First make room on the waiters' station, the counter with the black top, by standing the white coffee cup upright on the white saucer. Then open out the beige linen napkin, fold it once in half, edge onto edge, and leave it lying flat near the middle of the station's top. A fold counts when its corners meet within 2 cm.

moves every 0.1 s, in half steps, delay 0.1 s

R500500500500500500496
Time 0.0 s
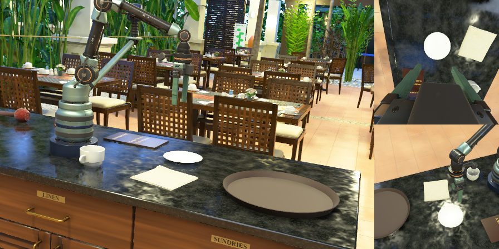C513 R499569652499600500463500407080

R485504489500494500500
R463512474501484502490
R442520459500474504500
R428524447502468506495
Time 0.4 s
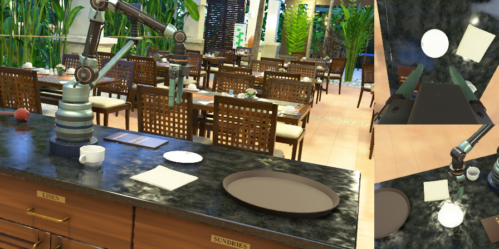C513 R494571648498600500470500404070

R421526444502466506500
R420526442502466506494
R421526444504466505500
R419526445504466505494
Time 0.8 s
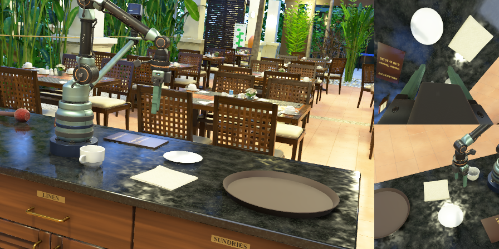C513 R474578634494600502499501400059

R419526445506466504500
R421526446506466504494
R421526446507466501500
R422526448509466501496
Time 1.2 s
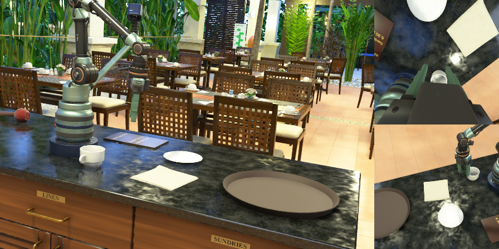C513 R456583622492600505524507403047

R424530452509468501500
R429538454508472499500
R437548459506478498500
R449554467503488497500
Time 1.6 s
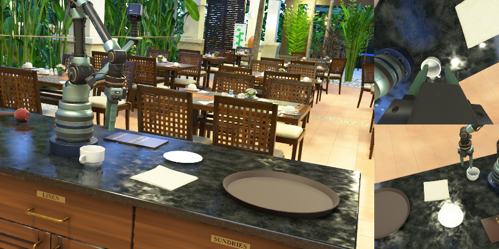C513 R439592610492599510544512411043

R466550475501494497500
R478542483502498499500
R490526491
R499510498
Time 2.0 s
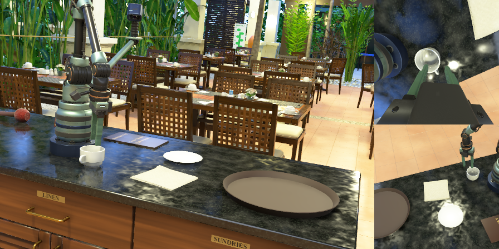C513 R433601606493599512546514412043

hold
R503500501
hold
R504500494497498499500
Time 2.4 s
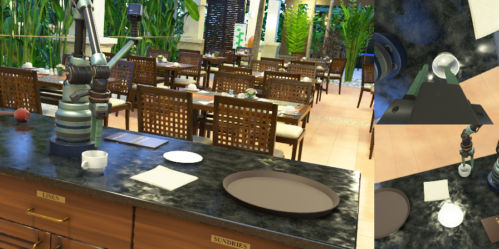C513 R433601606493599511546513412043

R512502482493492494500
R517502473491488493500
R519502473491490493500
R515502479491492495500
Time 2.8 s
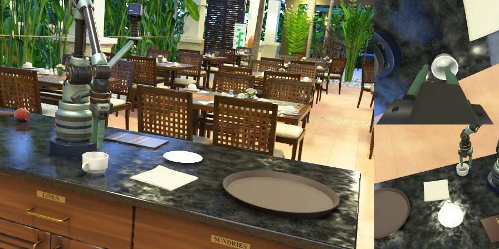C513 R436601601497600505553506415043

R508502488
hold
hold
R506500484497500499500
